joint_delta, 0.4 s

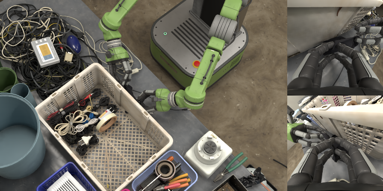R joints -16 8 45 40 72 -62 67, 654 135 71, 42 80 -43, 72 -58 -39, 0, tips 18 -5 147, 18 5 148, -18 5 148, -18 -8 150. L joints 25 4 59 25 84 -94 57, 647 241 47, 51 -65 -56, -60 -74 32, 0, tips 18 4 148, 18 -8 148, -18 -5 148, -18 5 148. Torso joints 507. Camera 1145 805 1795, -28 -30 -91, -75 66 1

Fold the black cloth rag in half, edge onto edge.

R501522510487506425501500t500516491i500474486m500475487r500528485 L502543478493495435426500t500482491i500525487m500523487r500477487
